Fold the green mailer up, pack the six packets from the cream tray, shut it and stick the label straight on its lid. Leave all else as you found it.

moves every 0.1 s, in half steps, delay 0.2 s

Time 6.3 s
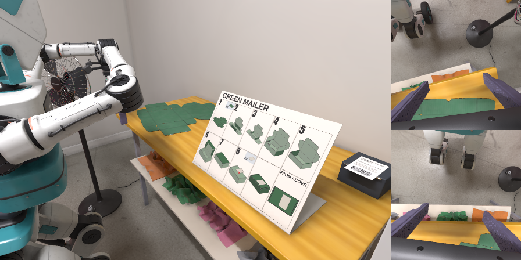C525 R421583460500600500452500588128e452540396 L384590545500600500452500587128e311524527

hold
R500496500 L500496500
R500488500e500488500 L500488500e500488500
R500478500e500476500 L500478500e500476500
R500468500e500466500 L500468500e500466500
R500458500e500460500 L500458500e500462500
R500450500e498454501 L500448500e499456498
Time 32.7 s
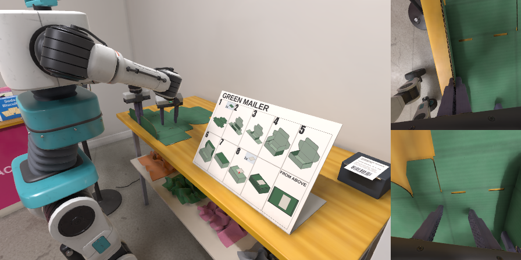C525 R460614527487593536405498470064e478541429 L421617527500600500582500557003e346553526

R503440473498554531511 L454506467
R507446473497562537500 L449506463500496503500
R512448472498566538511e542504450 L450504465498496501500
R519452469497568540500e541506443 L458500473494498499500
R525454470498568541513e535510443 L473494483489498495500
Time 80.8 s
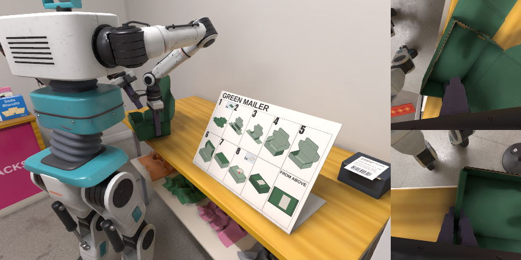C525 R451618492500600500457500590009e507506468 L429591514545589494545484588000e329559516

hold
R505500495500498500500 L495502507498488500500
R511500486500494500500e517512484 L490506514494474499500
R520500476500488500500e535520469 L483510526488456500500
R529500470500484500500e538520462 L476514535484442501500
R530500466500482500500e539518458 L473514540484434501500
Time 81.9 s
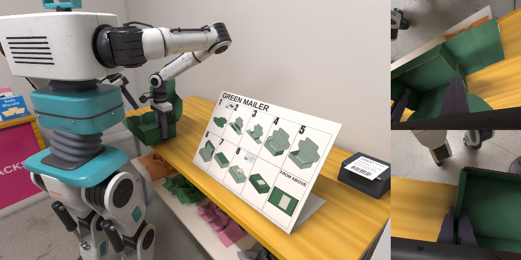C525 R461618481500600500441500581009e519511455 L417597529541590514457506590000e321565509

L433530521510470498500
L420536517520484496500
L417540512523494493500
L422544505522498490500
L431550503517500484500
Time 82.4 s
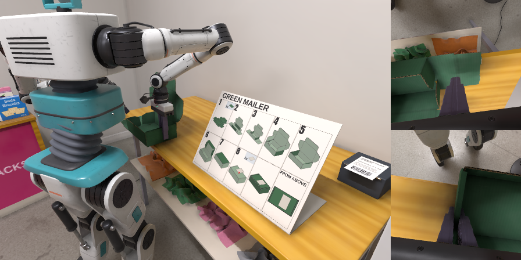C525 R461618481500600499441500581009e519511455 L399606534540586532440498580000e300562496

L443552503512502479500
L462544503506502480500
L480530502504502487500
L492516502
L500506500500500498500
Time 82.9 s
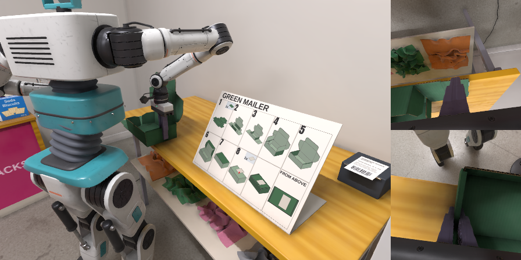C525 R461618481500600499441500581009e519511455 L386618535553575540441499580000e281549483

hold
hold
L502534502
L505564505
L516558509
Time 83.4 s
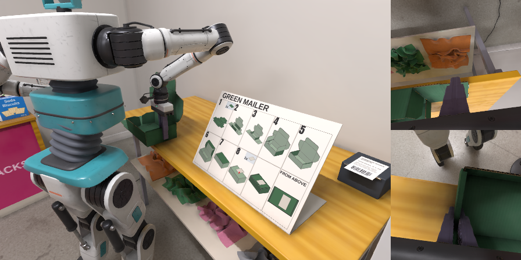C525 R461618481500600499441500581009e519511455 L386621535554574540441500580000e282551482

L525534515
L530512521
L530498519
L519480513
L509464502
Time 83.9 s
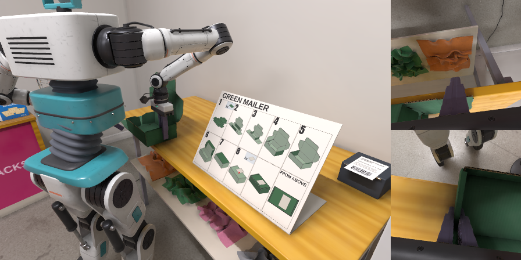C525 R461618481500600499441500581009e519511455 L393630539554574540441500581000e290561483

L504452497
L505446495
L510438490
L513432483
L516432479494502501500
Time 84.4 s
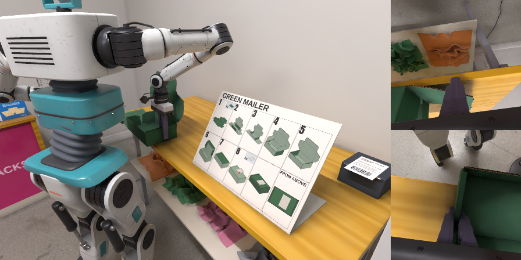C525 R461618481499600500442500581009e519511454 L395616538553575540441499580000e288557486

L518440476487504505514
L519456480470506512500
L519470482452510517500
L523474483439514520528
L527474481428516520500
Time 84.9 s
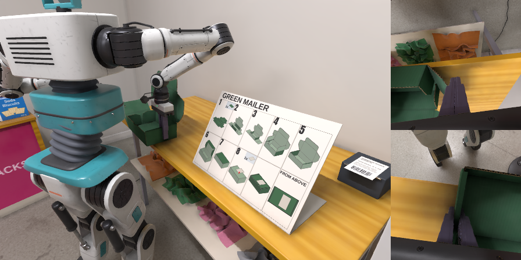C525 R461618481499600500443499582009e520511453 L399603533548586520444513582014e295556498

L536474485428518516521
L544480496431516509500
L553486500437514502500
L562496502454508495500
L568504503471504489500
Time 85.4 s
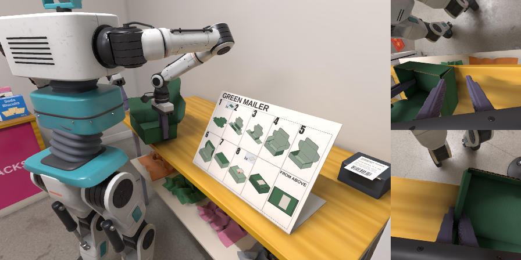C525 R460617481498600501443498582012e520511453 L408597531535584458451555568048e324557517

L573508496481502487500
L567514489486500490500
L550520484
L536524477500498502493
L523532479510498508500
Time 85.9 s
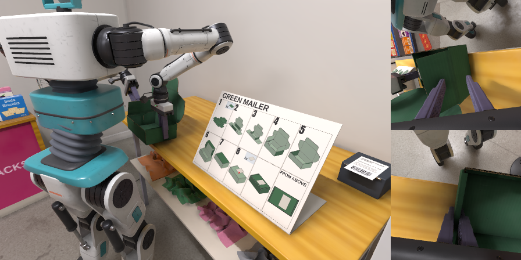C525 R461617481501600500442500582009e519511455 L424600530540572444458569559049e341559519

L514536487521498514488
L507534495533498522500
L502530502540498529495
L501524504540498527500
L496522503533498522500
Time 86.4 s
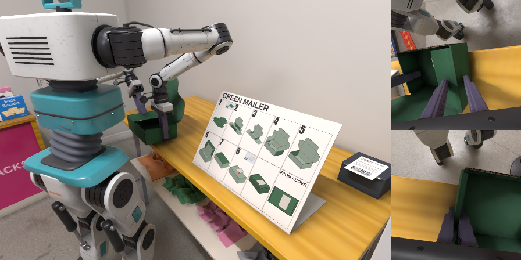C525 R461617481501600500442500582009e519511455 L428606526528588461449548571034e343559519

L496516503517498513500
hold
hold
L496508503502500502500
hold
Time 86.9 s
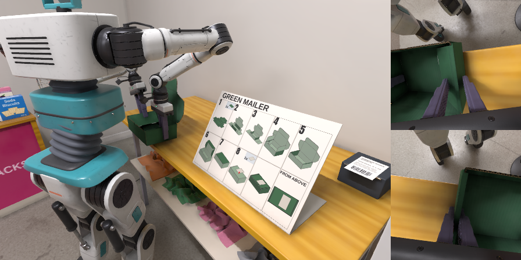C525 R461618481501600500442500582009e519511455 L428608526519595474444532577033e346558519

hold
L500518502519500515507
L507528503536502528515
L507532503548504536500
R500500498 L501532506554502536504
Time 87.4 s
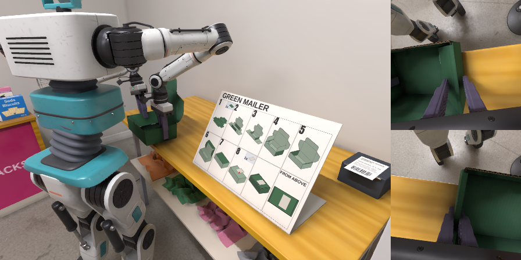C525 R461618481501600500442500582009e519511455 L429612526505599491442510581037e351557520

R500500498498496502500 L494524511545500530500
L487518517530500521472
L485510519516500511500
L485512519509500506490
L489512514505500505490
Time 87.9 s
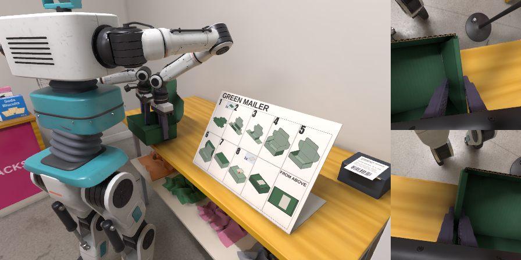C525 R461618481501600500441500581009e519511455 L428615529487597519444477580027e362555519

L490512510503500504490
hold
hold
hold
L495508505502500502490
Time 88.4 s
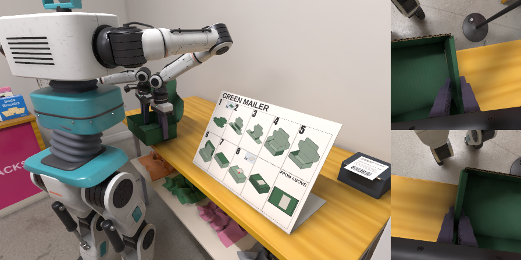C525 R461618481501600500441500581009e519511455 L427616530486597520445476580020e361555519

L498508500491500496500
L500510498481500487490
L499510496477500484491
L499510496479500486500
L500508498489500494495
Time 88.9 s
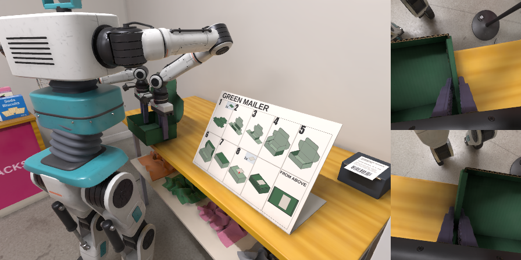C525 R461618481501600500441500581009e519511455 L428616529498600503443497582010e356556519

hold
L498508500500500502500
hold
R502500502
R511500514498492502500 L498508509500494500500
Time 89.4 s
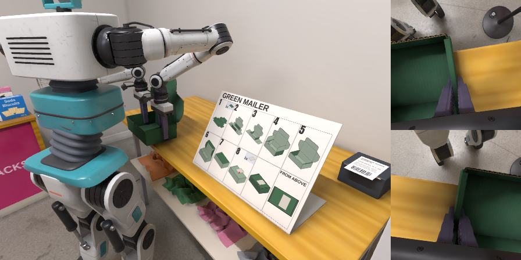C525 R461618481501600500441500581009e519511455 L428616529500600500442500582009e354557519

R521500535498486502500 L498508521500488500500
R531502557498478502500 L496508531500480502500
R538504572498472502500 L495508538500474502500
R539502578498472502500 L497508539500472500500e503492504
R538502580500470502500 L499510539498472500500
